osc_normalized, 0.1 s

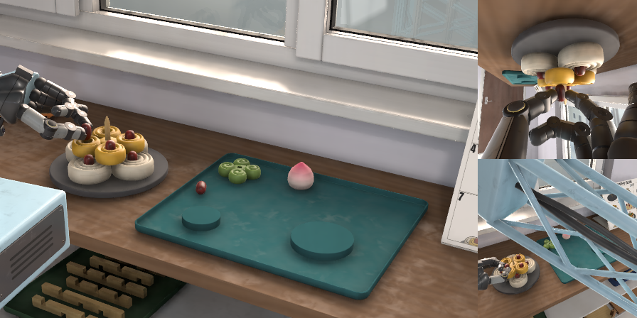R 697 193 103, 26 -84 -47, 96 25 9, 13, tips 0 -12 175, 30 125 156, 0 24 180, -30 -25 119. Camera -548 -597 716, 85 31 -42, 35 -94 2

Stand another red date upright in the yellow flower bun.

[0.000, 0.001, -0.009, 0.000, 0.000, 0.000, 1.00, 0.000, 0.000, 0.000, 0.000, 0.000, 0.000, 0.000, 0.000, 0.000, 0.000, 0.000, 0.000]
